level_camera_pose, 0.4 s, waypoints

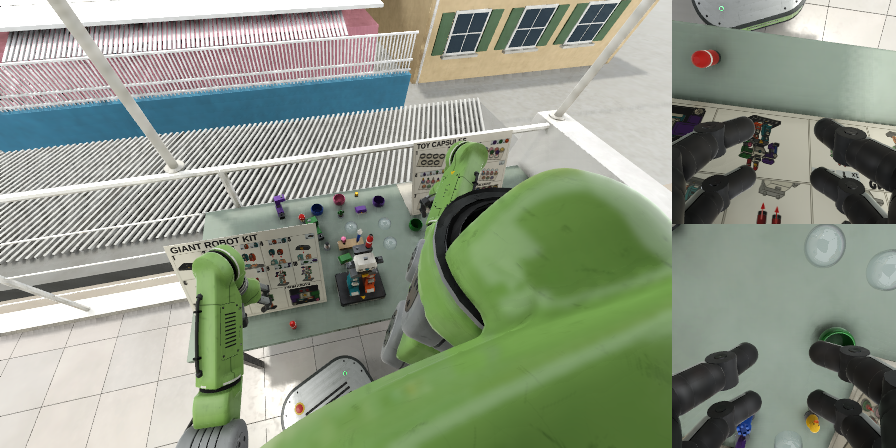R 329 661 490, 0 100 -1, -46 1 89, 32, tips 19 -24 146, 18 24 147, -18 23 146, -18 -24 147. L -237 700 209, -2 100 1, -95 -1 -30, 38, tips 19 27 147, 18 -27 147, -18 -27 147, -18 27 147. Base. Camera 846, 0 82 57, 100 0 0
R582665373500600499454501589032t500500500i500500500m500500500r500500500 L441675302498600501405499470038t500500500i500500500m500500500r500500500 B500500500

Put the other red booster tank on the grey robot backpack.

R582665373500600500454500589033i500501500 L464682300500600500417500444038
